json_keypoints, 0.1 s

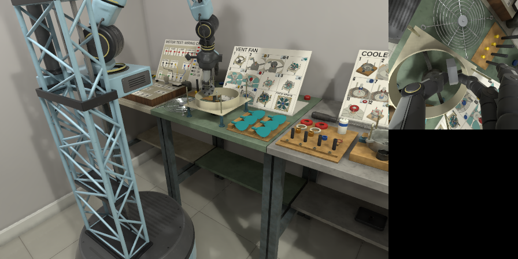R 463 -190 947, 24 21 -95, 86 42 31, 15, tips 0 -20 175, 30 100 174, 0 18 177, -30 96 176. Camera -541 -923 1322, 68 58 -45, 61 -79 -8
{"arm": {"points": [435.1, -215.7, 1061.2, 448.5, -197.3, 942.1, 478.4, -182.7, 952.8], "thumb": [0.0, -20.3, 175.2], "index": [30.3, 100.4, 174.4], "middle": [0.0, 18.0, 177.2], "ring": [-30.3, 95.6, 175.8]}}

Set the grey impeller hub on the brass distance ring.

{"arm": {"points": [437.2, -215.7, 1089.3, 456.1, -194.0, 972.4, 473.5, -185.5, 978.6], "thumb": [0.0, -9.3, 171.1], "index": [30.3, 100.3, 174.5], "middle": [0.0, -0.4, 169.8], "ring": [-30.3, 96.0, 175.4]}}
